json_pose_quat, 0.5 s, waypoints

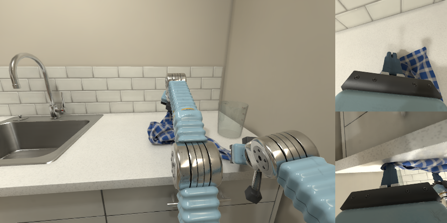R 244 472 931, 22 79 -58, -96 27 0, 0. L 60 800 994, 0 72 -70, 91 -29 -29, 3. Camera -21 96 1203, 9 95 -29, 100 -9 0
{"right": {"position": [0.244, 0.472, 0.931], "rotation": [0.365, -0.537, 0.707, 0.280], "gripper": 0.000}, "left": {"position": [0.060, 0.800, 0.994], "rotation": [0.326, -0.774, -0.500, -0.212], "gripper": 0.003}}

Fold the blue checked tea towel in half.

{"right": {"position": [0.245, 0.473, 0.926], "rotation": [0.361, -0.539, 0.709, 0.276]}, "left": {"position": [0.037, 0.756, 1.073], "rotation": [0.413, -0.827, -0.349, -0.154], "gripper": 0.005}}
